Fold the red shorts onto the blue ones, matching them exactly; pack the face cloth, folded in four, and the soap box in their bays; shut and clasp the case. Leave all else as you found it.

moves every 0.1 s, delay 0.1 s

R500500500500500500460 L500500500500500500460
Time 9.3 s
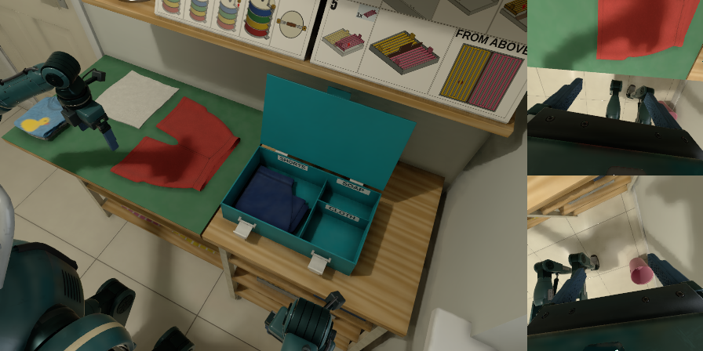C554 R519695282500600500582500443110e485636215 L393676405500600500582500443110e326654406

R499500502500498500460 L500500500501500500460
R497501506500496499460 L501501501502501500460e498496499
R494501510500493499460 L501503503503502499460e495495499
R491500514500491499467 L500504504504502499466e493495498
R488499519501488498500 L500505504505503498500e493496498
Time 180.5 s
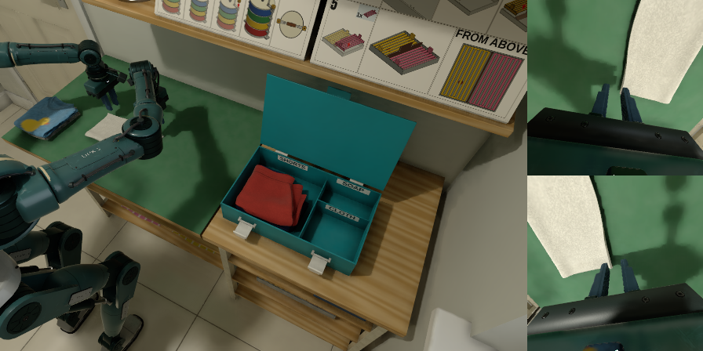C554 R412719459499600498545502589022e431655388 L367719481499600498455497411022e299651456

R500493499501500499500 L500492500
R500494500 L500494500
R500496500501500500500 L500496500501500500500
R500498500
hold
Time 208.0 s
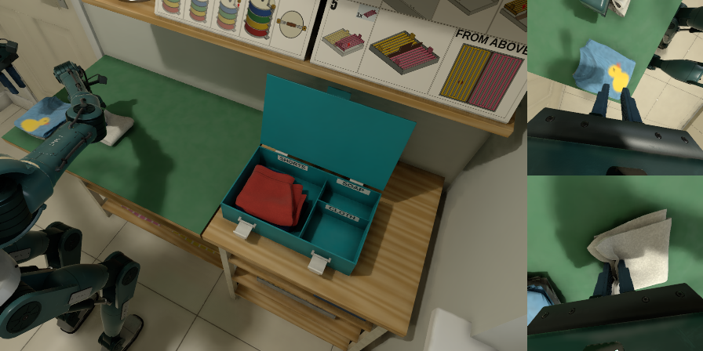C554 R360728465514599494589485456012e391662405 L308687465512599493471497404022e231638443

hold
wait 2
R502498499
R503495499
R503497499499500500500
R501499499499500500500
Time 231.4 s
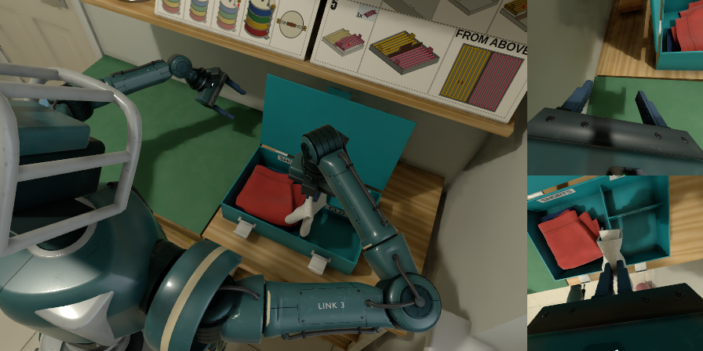C554 R533679362505599509589500454008e560643290 L483695457572569500459543420077e380656416

B500497500
hold
hold
hold
hold
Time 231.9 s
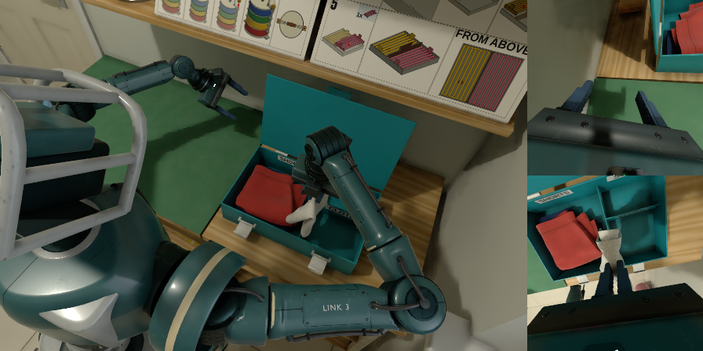C554 R534679361505599509589499454008e561643290 L484695456572569500459543420077e381656415

hold
hold
hold
hold
hold
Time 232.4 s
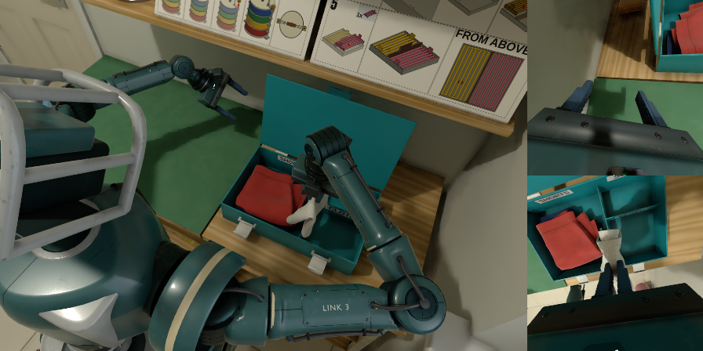C554 R534679361505599509589499454008e561643290 L484695456572569500459543420077e381656415

hold
hold
R503501500
R506502499499500501500
R509503498499500502500
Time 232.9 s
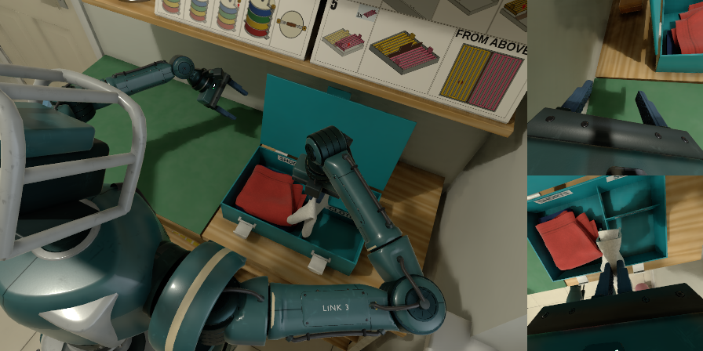C554 R535679361504600508589500454008e561643289 L484695456572569500459543420077e381656415

R511504498499500502500
R514505498499499502500
R516505497499499503500
R517505497499499503500
R518506498498500503500
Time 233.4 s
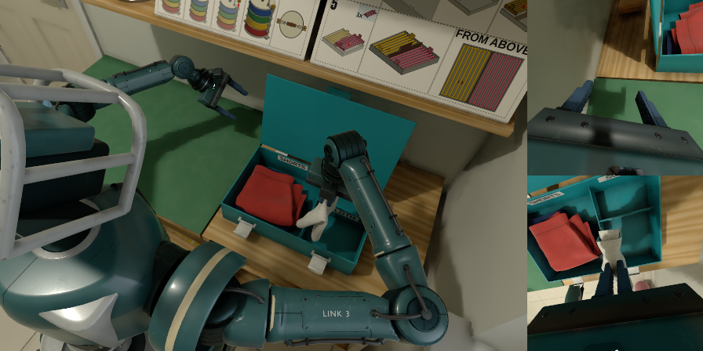C554 R541681360499600507589504455008e561643286 L484695456572569500459543420077e381656415

R517507498498500503500
R515508498499499503500
R509512499500499503500
R503516499500500503500
R500519500500500503500
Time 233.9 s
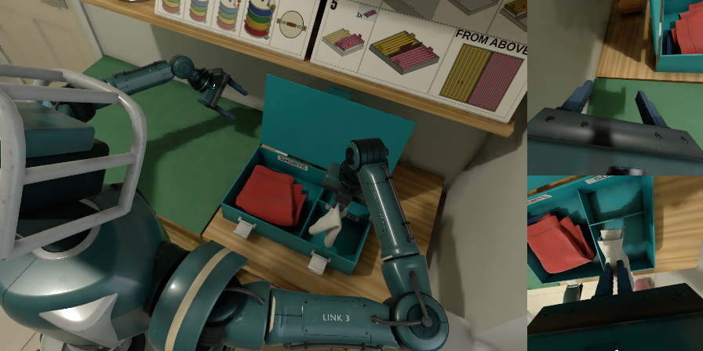C554 R548687359493600505589508456008e561645283 L484695456572569500459543420077e381656415

R499519501501500503500
R496516503501500503500
R492514504
R488512506501500502500
R486510507
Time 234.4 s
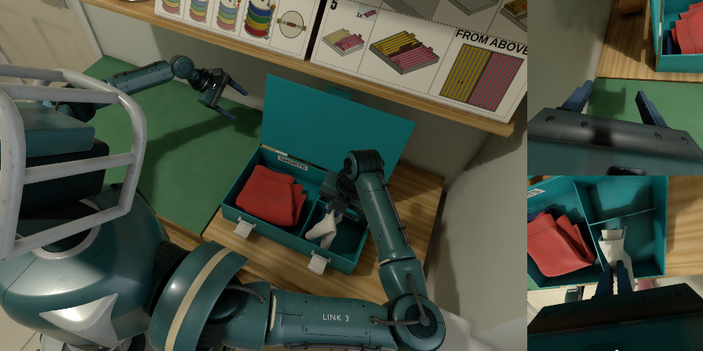C554 R545696361489599506589513456008e560648283 L484695456572569500459543420077e381656415

R486508506
R488506506
R491504504500500501500
R493502503
R496501502
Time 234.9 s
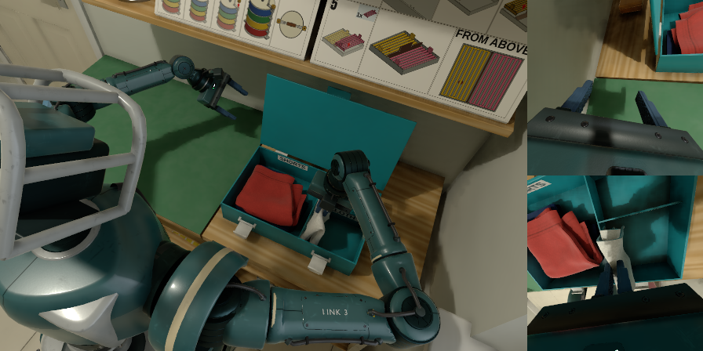C554 R540699363488599506589514456008e560649286 L484695456572569500459543420077e381656415

hold
hold
hold
hold
hold
